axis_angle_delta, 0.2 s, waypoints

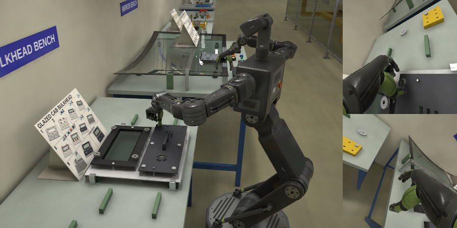R 378 -397 198, 0 0 -100, 98 18 0, 81, tips 15 -1 125, 24 94 126, 7 95 125, -10 40 66, -21 40 59. L 442 308 73, 3 -2 -100, -81 59 -4, 14, tips 17 -26 106, 17 -68 108, 7 -44 74, -10 -40 66, -22 -39 60. Base. Camera -417 1529 846, 48 -76 -43, -85 -53 -1

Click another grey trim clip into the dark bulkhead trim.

right position: 0.0 0.0 0.0; rotation: 0.58 0.81 -0.01 0.1; gripper: 8.1; thumb: 0.0 -0.1 0.0; middle: 0.0 0.0 0.0; ring: 0.0 0.0 0.0; little: 0.0 0.0 0.0
left position: 0.0 0.0 0.4; rotation: -0.68 0.73 -0.11 0.1; gripper: 1.5; thumb: 0.0 0.1 0.0; index: 0.0 0.0 0.0; middle: 0.0 0.0 0.0; ring: 0.0 0.0 0.0; little: 0.0 0.0 0.0
base: 0.0 0.0 0.0
